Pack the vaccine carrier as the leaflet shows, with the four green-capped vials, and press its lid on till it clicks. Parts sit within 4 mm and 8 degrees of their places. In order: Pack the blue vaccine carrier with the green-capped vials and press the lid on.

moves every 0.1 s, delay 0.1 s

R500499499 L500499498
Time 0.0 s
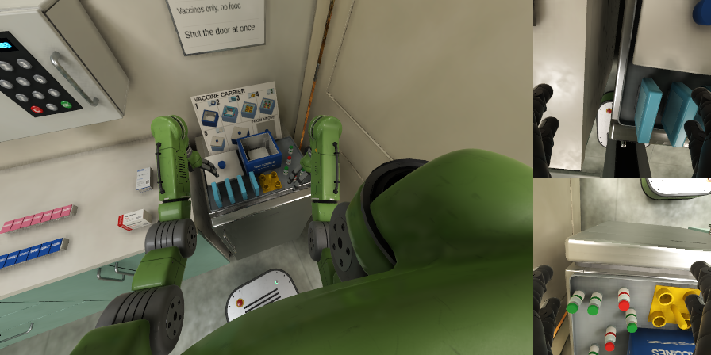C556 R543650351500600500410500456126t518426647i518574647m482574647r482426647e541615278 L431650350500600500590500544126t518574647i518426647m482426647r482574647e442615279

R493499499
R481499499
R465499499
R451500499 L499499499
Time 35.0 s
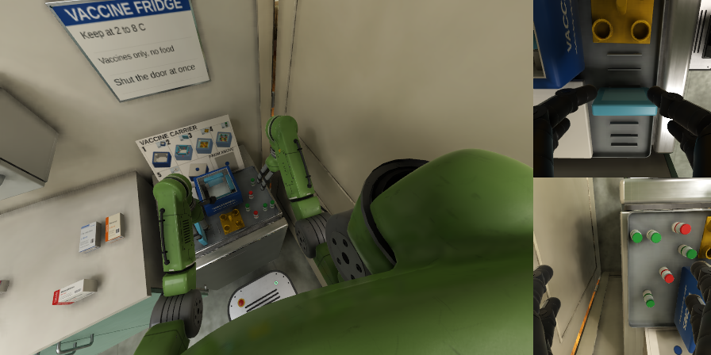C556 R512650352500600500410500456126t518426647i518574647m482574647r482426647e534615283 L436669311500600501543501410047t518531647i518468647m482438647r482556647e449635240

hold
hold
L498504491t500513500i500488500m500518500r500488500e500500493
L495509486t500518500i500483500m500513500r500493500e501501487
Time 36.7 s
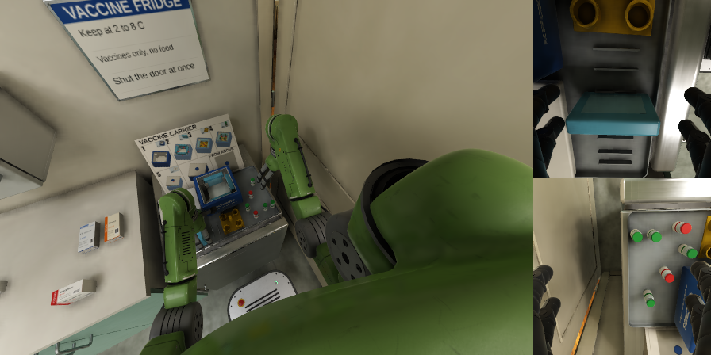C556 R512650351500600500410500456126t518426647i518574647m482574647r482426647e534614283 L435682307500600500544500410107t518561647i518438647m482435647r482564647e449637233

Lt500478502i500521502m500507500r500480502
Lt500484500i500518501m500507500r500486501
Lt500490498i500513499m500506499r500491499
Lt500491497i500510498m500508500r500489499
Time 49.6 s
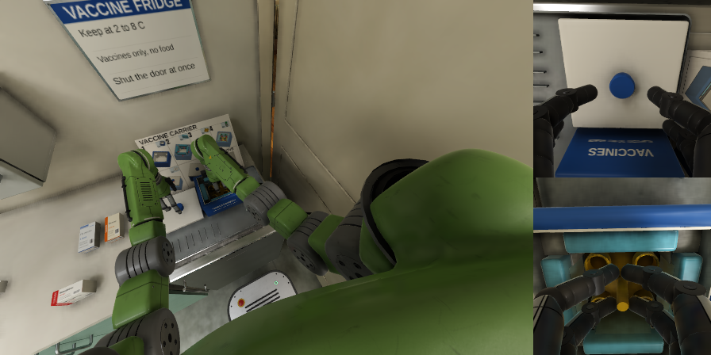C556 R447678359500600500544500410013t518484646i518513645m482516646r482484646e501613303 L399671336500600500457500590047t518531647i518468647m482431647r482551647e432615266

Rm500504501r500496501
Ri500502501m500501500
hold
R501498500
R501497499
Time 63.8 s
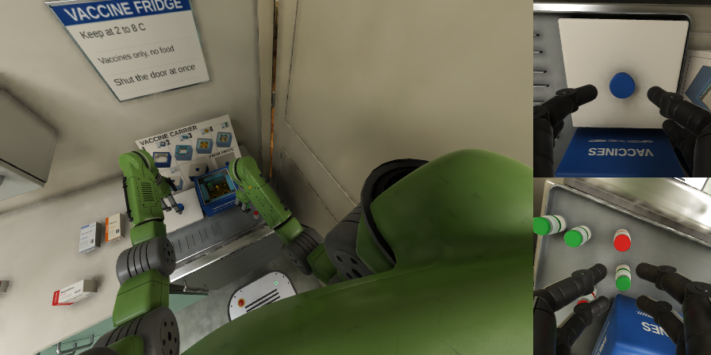C556 R482677335500600500433500426026t518479646i518521647m482522647r482479647e530632276 L399672336500600500457500590047t518531647i518468647m482431647r482551647e431616266

hold
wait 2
R500500500
R499500500
hold
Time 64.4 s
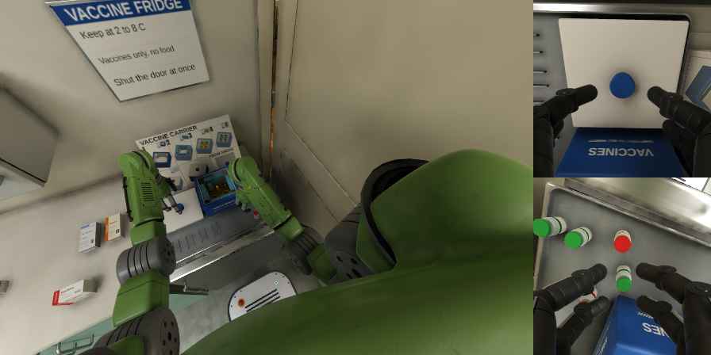C556 R482677335500600500433501426026t518479646i518521647m482522647r482479647e530632276 L399672336500600500457500590047t518531647i518468647m482431647r482551647e431616266

hold
hold
R501506498
R502514497500500501500
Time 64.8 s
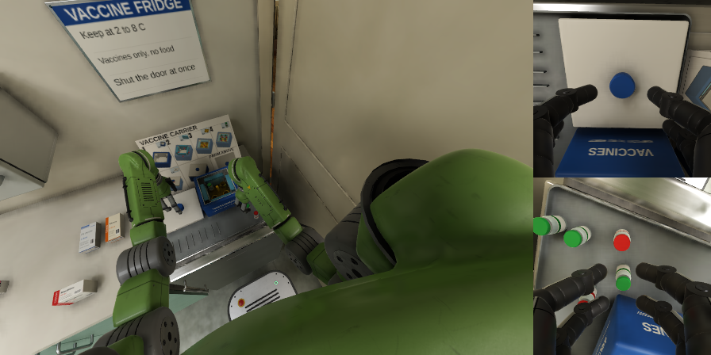C556 R482678335500600500433501426026t518479646i518521647m482522647r482479647e530632276 L399672336500600500457500590047t518531647i518468647m482431647r482551647e431616266

R502518497
R501518498
R501515499
R501511499
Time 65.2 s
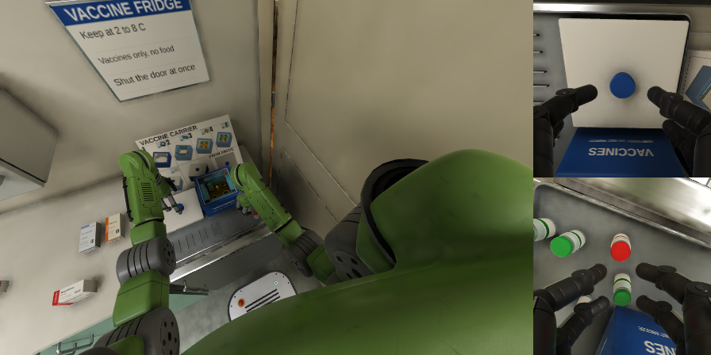C556 R482686334500600500433500426026t518479646i518521647m482522647r482479647e531635275 L399672336500600500457500590047t518531647i518468647m482431647r482551647e431616266

R500505500
R500502499
hold
R501499499
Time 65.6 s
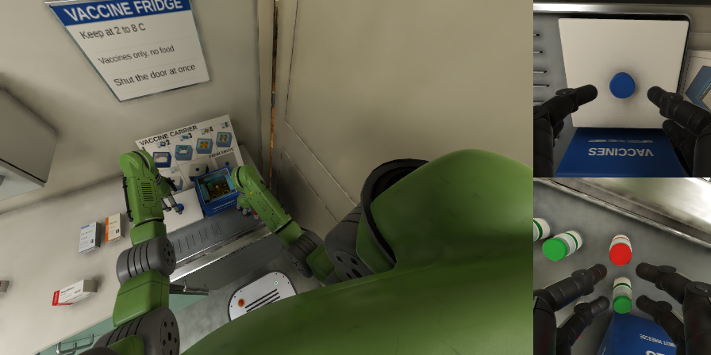C556 R482688334500600500433500426026t518479646i518521647m482522647r482479647e531635275 L399672336500600500457500590047t518531647i518468647m482431647r482551647e431616266

Rt500503500i500497500m500491500r500508500
Rm500490501r500511500
Rt500503500m500490500r500511500
Rm500489499r500512499
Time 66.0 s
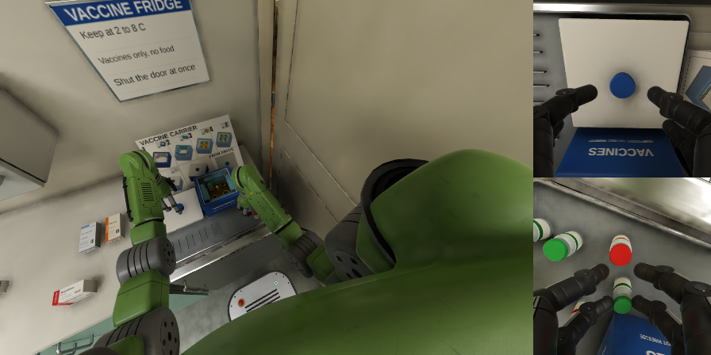C556 R482687334500600500433500426021t518481646i518519647m482516648r482484648e531635275 L399672336500600500457500590047t518531647i518468647m482431647r482551647e431616266

Rm500487498r500513498
Rm500487498r500514497
Rm500487497r500514496
hold
hold
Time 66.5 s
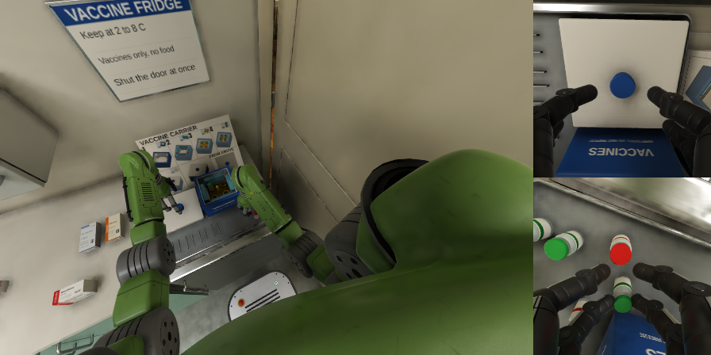C556 R482687335499600501432500426020t518482646i518518647m482516650r482485650e531635275 L399672336500600500457500590047t518531647i518468647m482431647r482551647e431616266

hold
R501491499
R501480499
R500464499
R500453499
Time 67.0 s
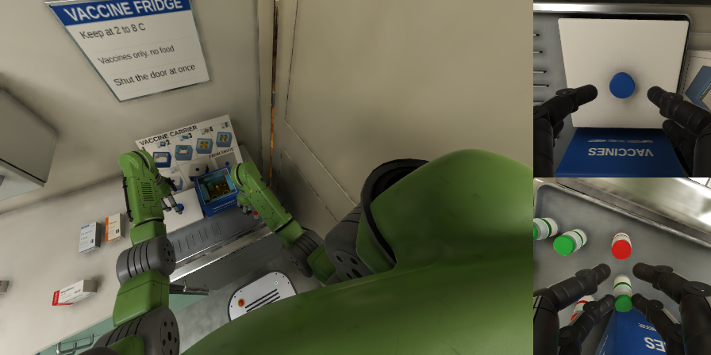C556 R483682334499600500433500426020t518482646i518518647m482516650r482486650e531634275 L399672336500600500457500590047t518531647i518468647m482431647r482551647e431616266

R497449502500503499500
R491454506499508499500
R479466514499517500500
R468480523500527500500
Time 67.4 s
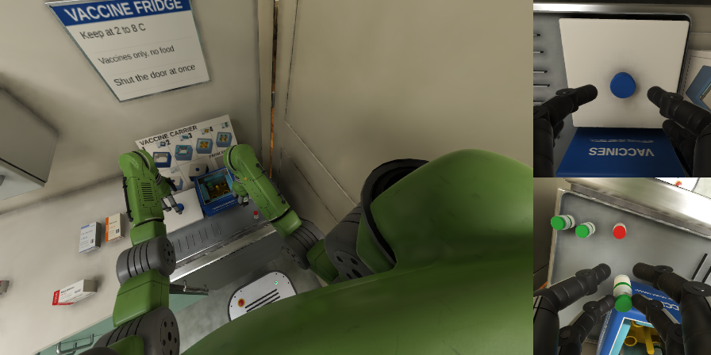C556 R480662337500600500427500432020t518482646i518518647m482516650r482486650e528626279 L399672336500600500457500590047t518531647i518468647m482431647r482551647e431616266

R459491531500536500500
R455497534500541500500
R454499534500542500500
R456498532501540501500
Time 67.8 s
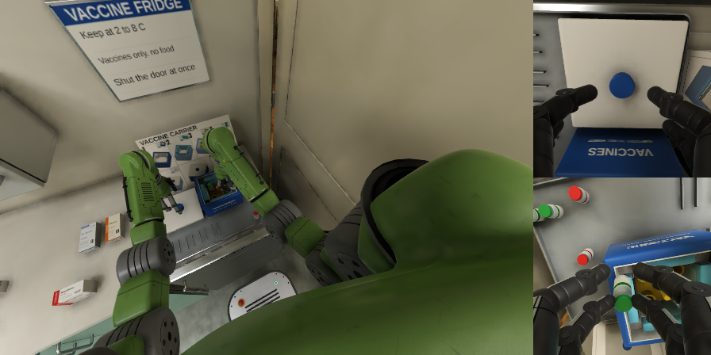C556 R463659349501600499402501478020t518482646i518518647m482516650r482486650e514622293 L399672336500600500457500590047t518531647i518468647m482431647r482551647e431616266

R462497528501534502500
R470498522501528502500
R480498515502520501500
R488499509502513501500
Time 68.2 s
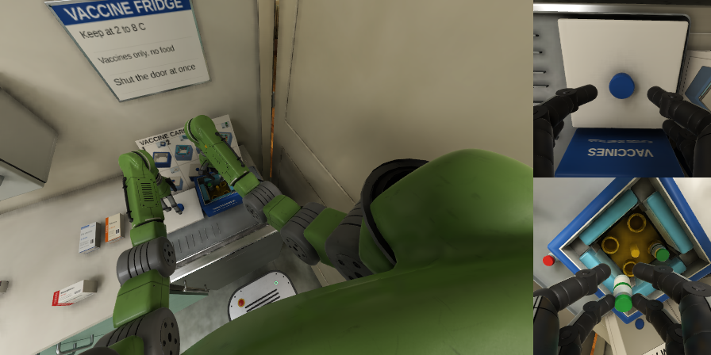C556 R448659360501600499403501525020t518482646i518518647m482516650r482486650e500617306 L400672336500600500457500590047t518531647i518468647m482431647r482551647e432616265

R494499504501507501500
Re502485499
hold
Re504487497
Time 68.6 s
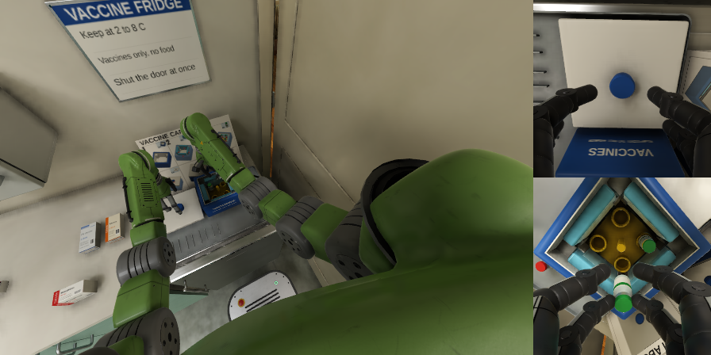C556 R445659362501600500406501533020t518482646i518518647m482516650r482486650e497615309 L399672336500600500457500590047t518531647i518468647m482431647r482551647e432616265

hold
Re503487498
R502500499
hold
R502499499
Re503486498
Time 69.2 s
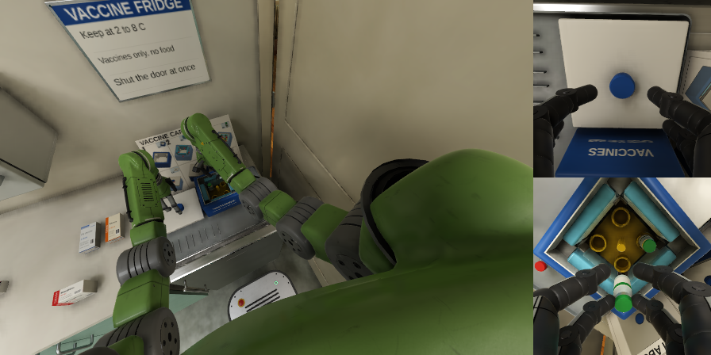C556 R445659362500600500406500533020t518482646i518518647m482516650r482486650e497615308 L399672336500600500457500590047t518531647i518468647m482431647r482551647e432616266

Re503486498
Re503486498
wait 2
R501508498
R501518498
R501527498
R500530498
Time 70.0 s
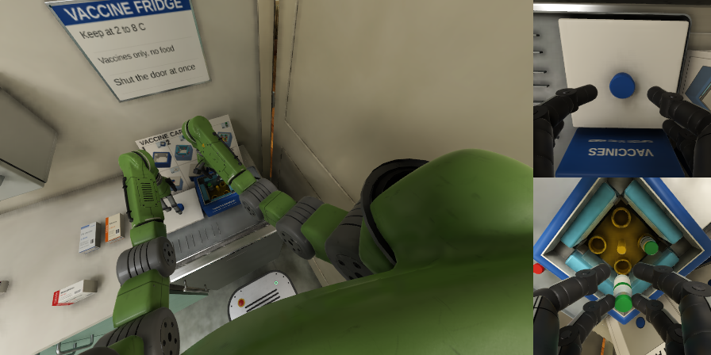C556 R445664362500600500406500533020t518482646i518518647m482516650r482486650e498617308 L399672336500600500457500590047t518531647i518468647m482431647r482551647e432616266

R501527499501500501500
R501521499
R501515499
R501512499
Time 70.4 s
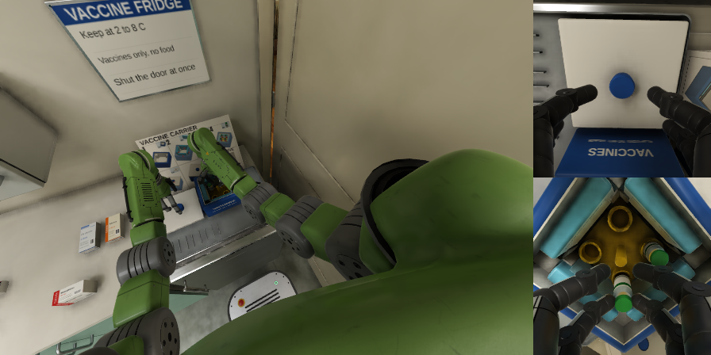C556 R445674362500600500406500533020t518482646i518518647m482516650r482486650e499619307 L399672336500600500457500590047t518531647i518468647m482431647r482551647e432616265

hold
R502502499
hold
hold
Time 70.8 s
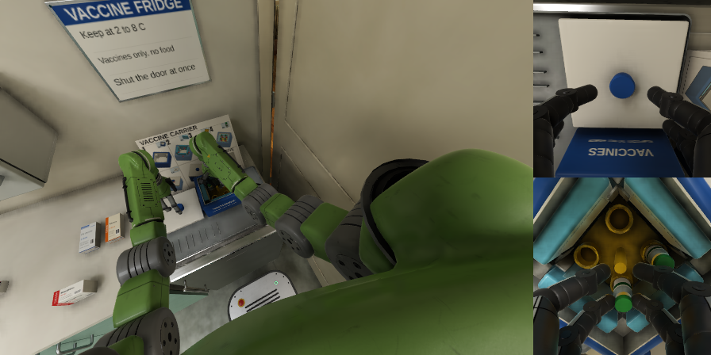C556 R445678362500600500406500533020t518482646i518518647m482516650r482486650e499620306 L399672336500600500457500590047t518531647i518468647m482431647r482551647e432616266

Rm500490497r500510497
R501498499m500497499r500503499
Rt500499500i500501500m500501500r500499500
R501496499t500498500i500502500m500501500r500499500
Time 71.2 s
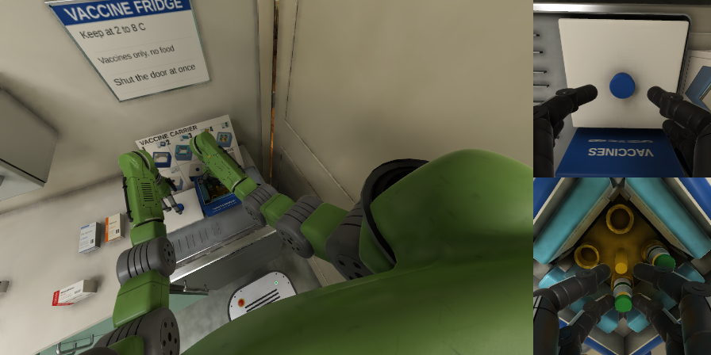C556 R445677362500600500406500533020t518482646i518518647m482517650r482485650e499620306 L399672336500600500457500590047t518531647i518468647m482431647r482551647e432616266

R501487499t500497500i500503500m500502500r500498500
R502478498500499500500t500497500i500503500m500502499r500498499
R510474496500493500500t500495500i500505500m500505499r500495499
R522477492500485500500t500497500i500503500m500506498r500493498
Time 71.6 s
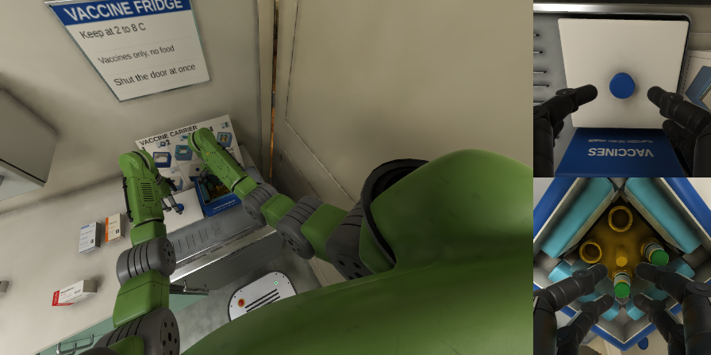C556 R446670361499600501404499529028t518478647i518522647m482520650r482482649e500620306 L400672336500600500457500590047t518531647i518468647m482431647r482551647e432616265

R539486487500474499500t500499500i500501500m500504498r500495498
R553496482499465499500t500502500i500498500m500501498r500498498
R562503480499459499500m500499498
R565505479499456499500r500501499
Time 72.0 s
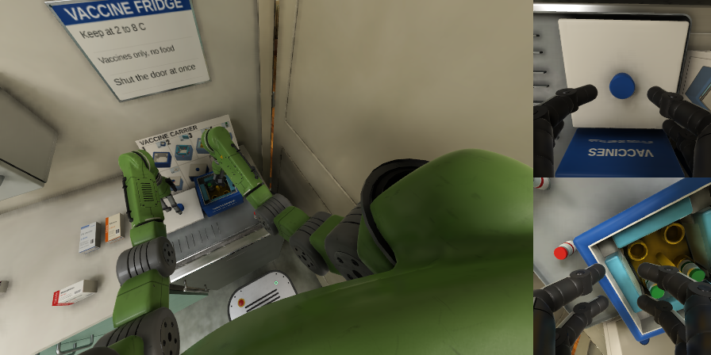C556 R462667356499600501400499491029t518478647i518522647m482523648r482478647e509626301 L400672336500600500457500590047t518531647i518468647m482431647r482551647e432616266

R564509479499456499500m500499499
R563513479500456498500
R562516479500457498500
R560516479500458498500
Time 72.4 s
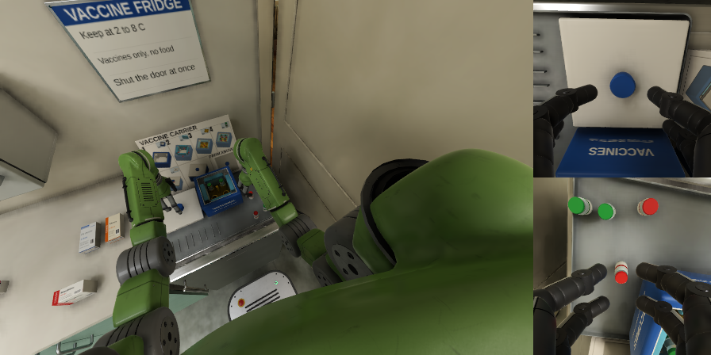C556 R488671348499600501425500434027t518478646i518521647m482522646r482479647e525632287 L399672336500600500457500590047t518531647i518468647m482431647r482551647e431616266

R553514482499463499500
R544512485499469499500
R532509489500478499500
R521506492500486499500
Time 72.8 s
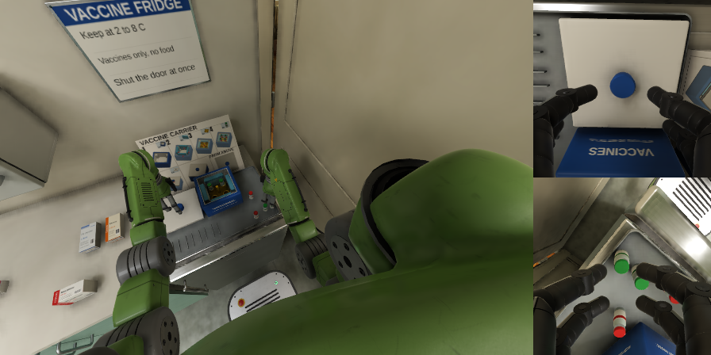C556 R509676342499600500466500406027t518478646i518521647m482522646r482479647e536634274 L399672336500600500457500590047t518531647i518468647m482431647r482551647e431616266

R510503496500493499500
R503501498
hold
hold
hold
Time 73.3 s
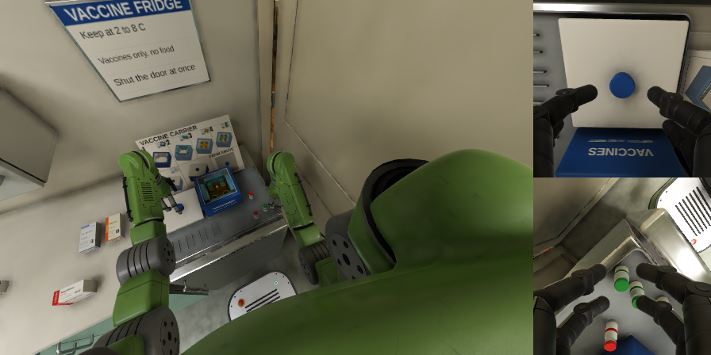C556 R513677340500600500475500403027t518478646i518521647m482522646r482479647e538634270 L399672336500600500457500590047t518531647i518468647m482431647r482551647e431616266

R501507499
R501514500
R501518500
R501518500
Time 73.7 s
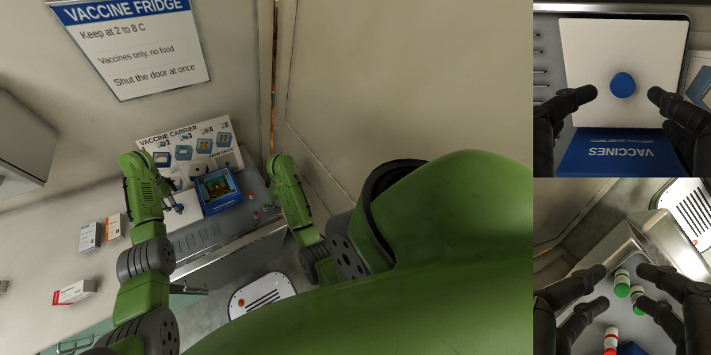C556 R513681341500600500475500403027t518478646i518521647m482522646r482479647e538635270 L399672336500600500457500590047t518531647i518468647m482431647r482551647e431616266

R500516499
R500511499
R501506498
hold
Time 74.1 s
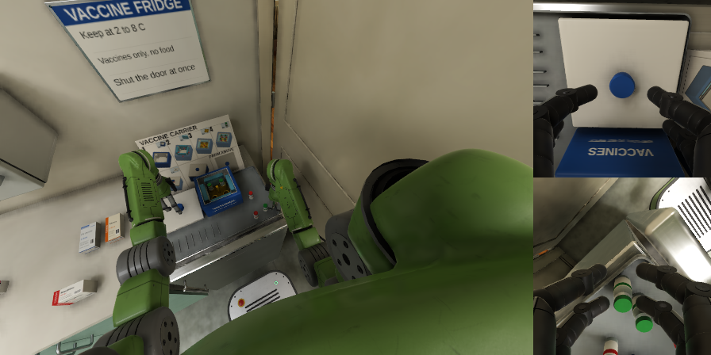C556 R513687341500600500475500403027t518478646i518521647m482522646r482479647e539637269 L399672336500600500457500590047t518531647i518468647m482431647r482551647e431616266

R500499499
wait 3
R500500499
hold
hold
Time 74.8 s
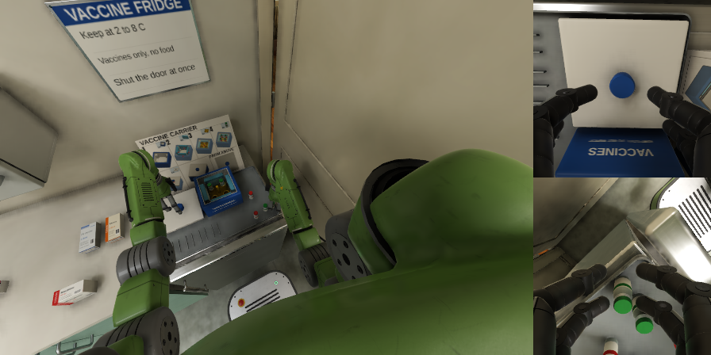C556 R513688341500600500475500403027t518478646i518521647m482522646r482479647e539637269 L399672336500600500457500590047t518531647i518468647m482431647r482551647e431616266

hold
Rt500504500i500497500m500490501r500510501
hold
Rt500503500i500497500m500489500r500511500
Rm500488498r500512498
Rm500486497r500515496
R500500499
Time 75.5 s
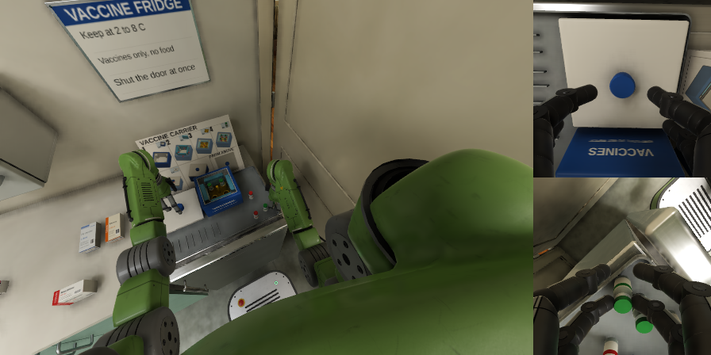C556 R513687341500600500475500403020t518482646i518518647m482516649r482485649e539637269 L399672336500600500457500590047t518531647i518468647m482431647r482551647e431616266

Rm500486496
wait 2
R500490499
R499478499500499499500
R496463500500497499500
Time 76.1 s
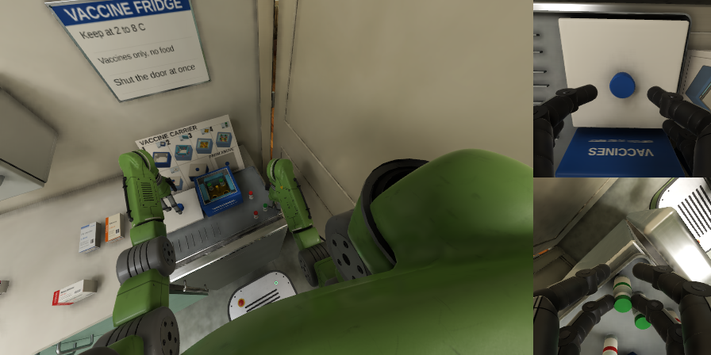C556 R512683341500600500475500403020t518482646i518518647m482516650r482485649e538636269 L399672336500600500457500590047t518531647i518468647m482431647r482551647e431616266

R490452501500494500500
R477450503500487500500
R465455505500479500500
R453467507500472500500
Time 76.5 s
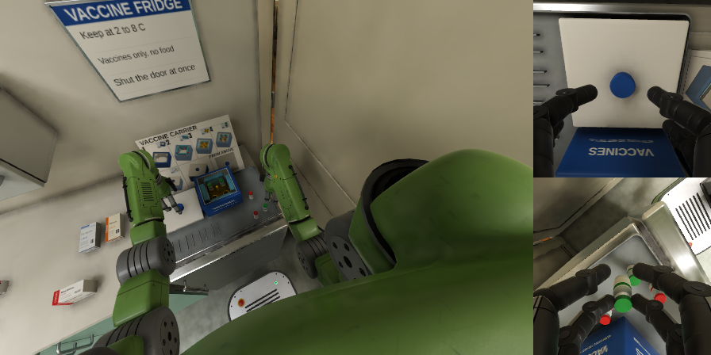C556 R506666342500600501488501401019t518482646i518518647m482516650r482485649e536630273 L399672336500600500457500590047t518531647i518468647m482431647r482551647e431616266

R445480508500467500500
R441491508500464500500
R440497509500464500500
R439499509500464501500
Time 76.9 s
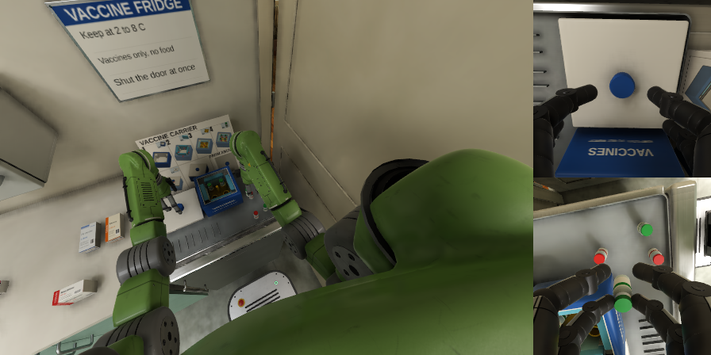C556 R483659345501600500536500407019t518482646i518518647m482516650r482485649e527621284 L399672336500600500457500590047t518531647i518468647m482431647r482551647e431616266

R439498508500464502500
R441499508500464502500
R444499508501466501500
R451499507501470502500
